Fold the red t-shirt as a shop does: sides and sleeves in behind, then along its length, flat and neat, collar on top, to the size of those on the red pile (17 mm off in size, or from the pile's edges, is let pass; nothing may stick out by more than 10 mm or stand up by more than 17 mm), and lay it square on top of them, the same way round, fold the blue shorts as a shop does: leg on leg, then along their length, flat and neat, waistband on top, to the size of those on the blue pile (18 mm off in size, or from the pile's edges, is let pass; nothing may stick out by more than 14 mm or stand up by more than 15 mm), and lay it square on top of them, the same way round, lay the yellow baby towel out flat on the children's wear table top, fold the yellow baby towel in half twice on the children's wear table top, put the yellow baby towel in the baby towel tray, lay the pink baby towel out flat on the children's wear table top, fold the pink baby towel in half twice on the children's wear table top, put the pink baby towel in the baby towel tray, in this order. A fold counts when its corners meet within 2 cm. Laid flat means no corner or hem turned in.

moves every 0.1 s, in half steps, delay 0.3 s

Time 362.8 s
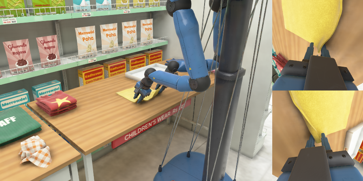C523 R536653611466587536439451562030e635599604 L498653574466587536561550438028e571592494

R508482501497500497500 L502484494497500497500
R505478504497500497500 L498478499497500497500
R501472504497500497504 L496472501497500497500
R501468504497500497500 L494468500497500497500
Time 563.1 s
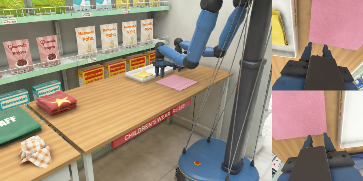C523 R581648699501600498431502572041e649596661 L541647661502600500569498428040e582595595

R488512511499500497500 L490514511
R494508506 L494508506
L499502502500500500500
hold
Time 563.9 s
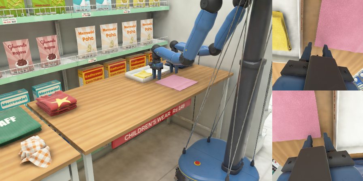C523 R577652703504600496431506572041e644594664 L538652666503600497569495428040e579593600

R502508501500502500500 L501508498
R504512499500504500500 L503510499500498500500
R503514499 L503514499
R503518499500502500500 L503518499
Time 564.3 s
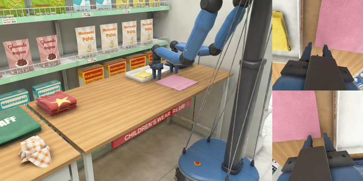C523 R578653703504600496432506573041e644594664 L538653666503600497569495428040e579593600

R500518500 L500520500
R500518500 L500520500
R500516500500500500495 L500516500500500500495
R503510499 L503508499499500497500
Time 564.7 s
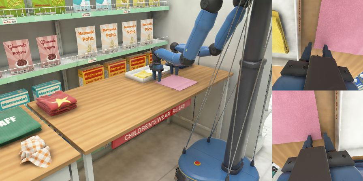C523 R578658703504600496433506574041e645594664 L538657665503600496570495428040e579593600

R503502497499500497490 L503502497499500497491
R503504497 L504502495498500499500
R503504497498500499494 L503502497498500499489
R504502495498500499500 L503502499499500497500
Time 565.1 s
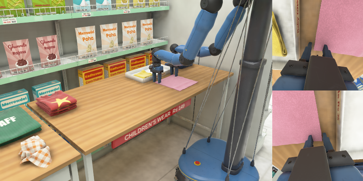C523 R578659702504600495433507574031e644594664 L538659665504600496570494428037e578593600

R504504495499500497495 L503502497497500497493
R504504495497500497500 L503502497
R504504495497500497496 L503502497498500499496
R506502496 L503502497499500497500
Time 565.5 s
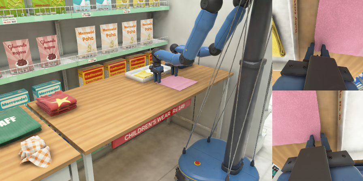C523 R579659702505600494433508574020e644594664 L539659664506600494569492428020e578593601

R506504496498500499495 L503504497499500497495
R504504495496500499500 L504502495496500499500
R504504495497500497495 L504502495496500499497
R506504496497500497500 L503504497499500497500
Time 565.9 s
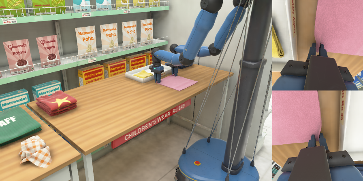C523 R579659701507600493433510574013e644594664 L540659664507599493569490429011e578593601

R506506494 L503504497499500497495
R506506494497500497500 L504504495497500497500
R506508494 L504504495
hold
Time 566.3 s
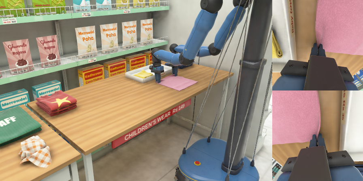C523 R580658700508599491433512573008e644594665 L540659663509599492569488429004e578592601

hold
hold
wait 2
R505500497 L503494499
R506492496 L503486497
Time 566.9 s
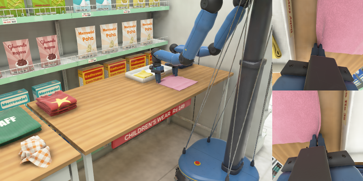C523 R580659700509599490433513573008e644594665 L541659663509599491569487429004e578592601

R505486497499498497500 L501480498
R505482497499496497495 L501476498
R503478497 L501476498
R504478495500498500500 L501476498
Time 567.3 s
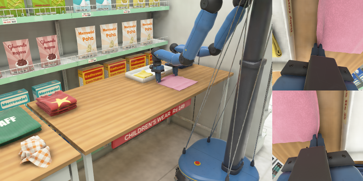C523 R581657699510599489433514573006e644594665 L541656663509599491569487429004e578593601

R503478497501498503500 L503476499
R504478495501498503500 L503476499501500503500
R504476493503498503500 L503476497505500504500
R507476492505498504500 L507476492505500504500
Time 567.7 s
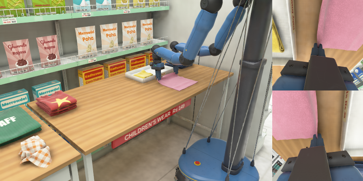C523 R582651699509599490431513572003e645594664 L541650662509599491569487429004e579593600

R510476491505500504500 L508476488504500506500
R508476488504500506500 L510476489506500506500
R511478487506500506500 L513478487506500506500
R511478487506500506500 L513480485506500506500
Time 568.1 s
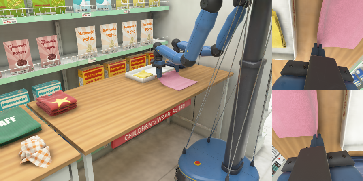C523 R583646697506600493431509572003e648596661 L542645661506600495569492428004e581595596

R513480487506500506500 L513482485506498506500
R513482485508500507500 L513484485506498506500
R514484484508500507500 L514484484508500507500
R515484482508500507500 L516486482508500509500
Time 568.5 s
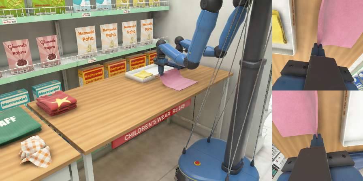C523 R586641694501600499431501572003e654598658 L546640657500600500570500429004e585597591

R515486482508500509500 L517486480508500509500
R517488480509500510500 L518486479509500510500
R520488479510500508500 L520488479509500510500
R520490477508500509500 L520490479510500508500
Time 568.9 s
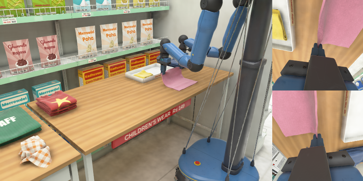C523 R589638690495600504431494572003e661599653 L549637654495600505570507429004e590599583

R518492477508500509500 L520494477510500508500
R520496477510500508500 L520498477508500509500
R520498479509500510500 L520500479508500509500
R520502479509500510500 L520502479509500510500
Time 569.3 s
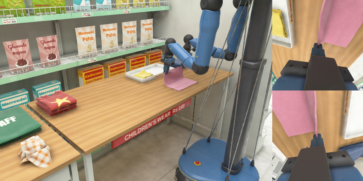C523 R593636685489599511432484571003e670600649 L553635649489599513569517430004e596600574

R518504479509498510500 L518504479509500510500
R518504479508498509500 L517506480509500510500
R518506479508500509500 L519506481510500508500
R517508480509500510500 L520508479508502507500
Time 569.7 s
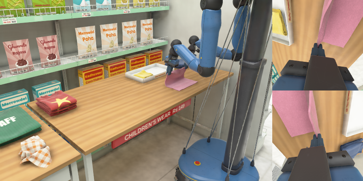C523 R597636681482597518433475569003e681600645 L557636644482596519568526431004e601600563

R517508480510500508500 L517508480508500509500
R515508480508500507500 L516508482508500509500
R515510482506500508500 L516510484508500507500
R514510484506500508500 L514510484507500504500
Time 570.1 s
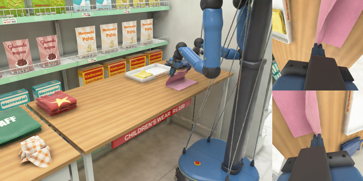C523 R602638675476594525435465567003e691598643 L562637639475593525565536433004e605598552

R513510485506500506500 L514510484507500504500
R513512487505500504500 L513512485506500506500
R511514487504500506500 L513514487504500506500
R511514487506500506500 L513514487505500504500
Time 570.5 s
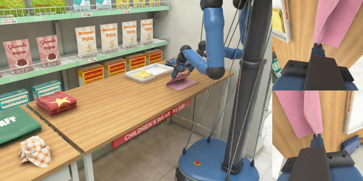C523 R604640672471591529436459566003e700596643 L565639636472591530564541435004e607596543

R510514489505500504500 L511514487505500504500
R510514489505500504500 L510514489504500506500
R510514491504500506500 L508514490504500506500
R509514492 L508514490505502504500
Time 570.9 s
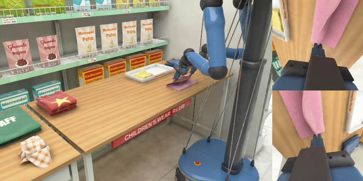C523 R607643669468589532438455564003e705594645 L568643633469589533562545436004e607593536

R507514492503500503500 L507512492
R507512492 L506510494503500503500
R504506495501500503500 L503506497
hold
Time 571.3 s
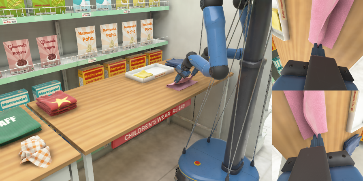C523 R609647667466587535439451562003e709593648 L570646631466587536561549438004e606591532

hold
L500498500
R500500500 L501500498
R503504499502500501500 L503504497
R503506497 L506506496
R503508497 L506508496
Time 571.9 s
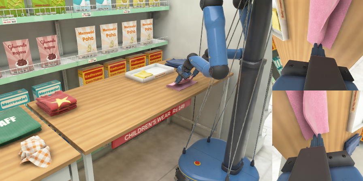C523 R609647667465587535440450562003e710593649 L570647630465587536560550438004e605591531

R505508497 L504510493502500501500
R508510496502500501500 L504510493
R506512496 L506512494501500503500
R506512496501500503500 L507514492501500503500
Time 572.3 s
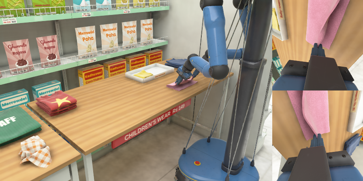C523 R610649666465586536440450562003e710592650 L571649629465586536560550438004e605590529

R505510497501500503500 L507514492
R507510498 L507512492502500501500
R508510496502500501500 L507510492
R506510496 L507510492501500503500
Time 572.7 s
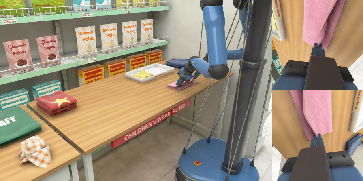C523 R611651665464586537440449562003e711592651 L572651628464586537560551438004e603589527

R503508497501500503500 L504510493
R503506497 L504508495502500501500
R503504499 L503506497
R502502501
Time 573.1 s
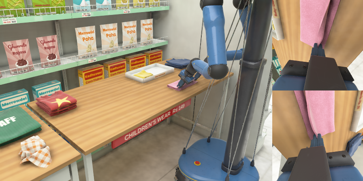C523 R612654664464585538441448561003e712591653 L574654626464585538559552439004e601589525

hold
hold
R497498501502500501514 L497496501502500501514
R494496504500500500515 L495496503
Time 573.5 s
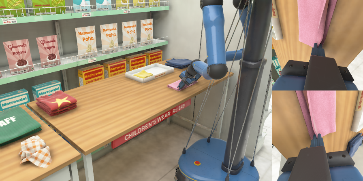C523 R613654664463585538441447561003e713591653 L574655625464585538559553439004e600588525

R494494506 L494496504
R496494505 L496496505
hold
L500498500
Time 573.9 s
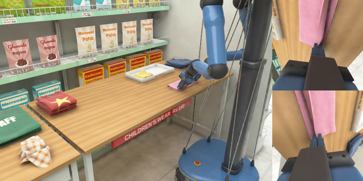C523 R612654665463585537441448561018e712591652 L574654626464585539559553439016e601588525

R504498495501500498500 L504496495498500499500
R510496489499500497500 L510494489
R513494485497500497500 L513492487497500497500
R513492485495500496503 L510488489495500496504
